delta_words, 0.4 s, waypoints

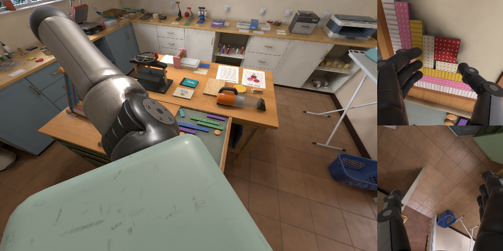R 462 284 -247, 0 100 0, -44 0 90, 126, tips 0 -75 145, 23 74 147, 0 74 147, -23 74 147. L -366 653 508, -4 98 -18, 24 19 95, 59, tips 0 40 145, 23 -38 146, 0 -37 147, -23 -38 147. Base. Head 64 52. Camera 727, 0 79 62, 100 0 0

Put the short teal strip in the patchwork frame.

R near 1 tipaway 0 L right 42 up 4 away 21 tipaway 1 cw 8 tipright 1 close 12t500493500i500507500m500507500r500507500 B500500500 E500500
